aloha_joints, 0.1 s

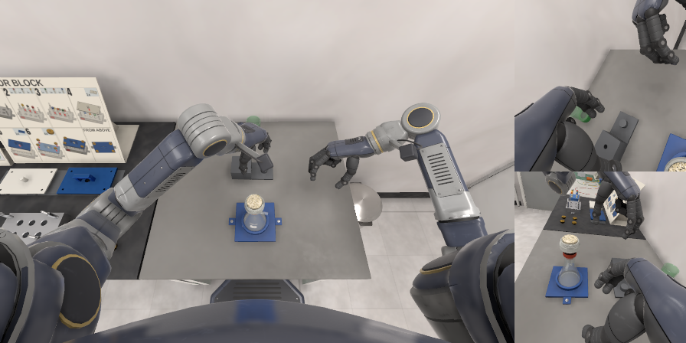R joints 68 45 -71 92 94 -97 -40, 371 -186 191, -39 26 -88, 37 92 11, 54, tips 15 12 124, 24 81 126, 6 81 125, -10 40 66, -22 39 59. L joints 26 42 -68 116 30 -91 26, 416 8 224, 0 0 -100, -82 57 0, 72, tips 15 -3 125, 24 -90 126, 6 -90 125, -10 -40 66, -21 -39 59. Torso joints 710. Base. Head 0 60. Camera 100 -1 705, 50 0 -87, 0 -100 0
[0.458, 0.741, -1.180, 2.030, 0.523, -1.596, 0.458, 0.75, 0.015, -0.003, 0.125, 0.024, -0.090, 0.126, 0.006, -0.090, 0.125, -0.010, -0.040, 0.066, -0.021, -0.039, 0.059, 1.189, 0.787, -1.238, 1.610, 1.648, -1.695, -0.698, 0.56, 0.015, 0.012, 0.124, 0.024, 0.081, 0.126, 0.006, 0.081, 0.125, -0.010, 0.040, 0.066, -0.022, 0.039, 0.059, 0.710, 0.000, 0.000, 0.000, 0.000, 1.047]

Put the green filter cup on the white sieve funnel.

[0.441, 0.787, -1.139, 1.858, 0.567, -1.475, 0.374, 0.75, 0.015, -0.003, 0.125, 0.024, -0.090, 0.126, 0.006, -0.090, 0.125, -0.010, -0.040, 0.065, -0.021, -0.039, 0.059, 1.143, 0.749, -1.239, 1.546, 1.685, -1.669, -0.611, 0.57, 0.015, 0.012, 0.124, 0.024, 0.082, 0.126, 0.006, 0.081, 0.125, -0.010, 0.041, 0.065, -0.021, 0.039, 0.059, 0.711, 0.000, 0.000, 0.000, 0.000, 1.047]
